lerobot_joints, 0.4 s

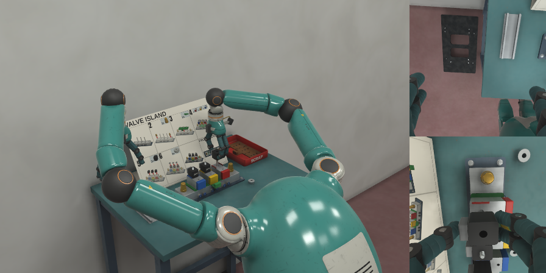R joints 138 56 -77 85 111 -102 -119, 536 -100 136, 0 0 -100, -100 -2 0, 39, tips 0 -28 145, 12 28 147, -12 28 147. L joints 169 86 -104 84 -61 115 -57, 470 346 261, 0 0 -100, 0 -100 0, 126, tips 0 75 145, 12 -74 147, -12 -74 147. Torso joints 321. Base. Camera -750 920 1007, 72 -54 -44, -61 -79 -3
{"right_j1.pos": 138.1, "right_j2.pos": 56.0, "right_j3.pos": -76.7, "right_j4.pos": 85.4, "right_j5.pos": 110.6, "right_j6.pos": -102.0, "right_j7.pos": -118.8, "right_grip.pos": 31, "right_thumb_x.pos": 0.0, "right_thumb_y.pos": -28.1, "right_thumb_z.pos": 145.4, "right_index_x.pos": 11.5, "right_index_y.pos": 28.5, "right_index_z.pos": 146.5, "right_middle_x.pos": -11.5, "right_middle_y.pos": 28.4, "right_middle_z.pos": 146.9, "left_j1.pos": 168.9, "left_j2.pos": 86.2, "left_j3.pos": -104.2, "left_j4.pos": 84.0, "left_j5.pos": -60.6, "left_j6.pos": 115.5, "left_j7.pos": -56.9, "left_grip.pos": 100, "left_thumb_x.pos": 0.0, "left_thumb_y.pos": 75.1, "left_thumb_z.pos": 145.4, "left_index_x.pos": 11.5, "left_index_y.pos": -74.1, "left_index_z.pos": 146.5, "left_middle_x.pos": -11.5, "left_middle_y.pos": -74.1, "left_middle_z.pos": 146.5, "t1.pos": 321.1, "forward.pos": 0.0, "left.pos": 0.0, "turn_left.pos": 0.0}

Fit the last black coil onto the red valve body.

{"right_j1.pos": 137.1, "right_j2.pos": 56.2, "right_j3.pos": -76.7, "right_j4.pos": 86.5, "right_j5.pos": 110.0, "right_j6.pos": -101.1, "right_j7.pos": -118.4, "right_grip.pos": 19, "right_thumb_x.pos": 0.0, "right_thumb_y.pos": -12.7, "right_thumb_z.pos": 140.5, "right_index_x.pos": 11.5, "right_index_y.pos": 15.6, "right_index_z.pos": 143.6, "right_middle_x.pos": -11.5, "right_middle_y.pos": 14.5, "right_middle_z.pos": 143.8, "left_j1.pos": 168.9, "left_j2.pos": 86.3, "left_j3.pos": -104.2, "left_j4.pos": 84.0, "left_j5.pos": -60.6, "left_j6.pos": 115.5, "left_j7.pos": -56.9, "left_grip.pos": 100, "left_thumb_x.pos": 0.0, "left_thumb_y.pos": 75.1, "left_thumb_z.pos": 145.4, "left_index_x.pos": 11.5, "left_index_y.pos": -74.1, "left_index_z.pos": 146.5, "left_middle_x.pos": -11.5, "left_middle_y.pos": -74.1, "left_middle_z.pos": 146.5, "t1.pos": 321.1, "forward.pos": 0.1, "left.pos": 0.0, "turn_left.pos": 0.0}
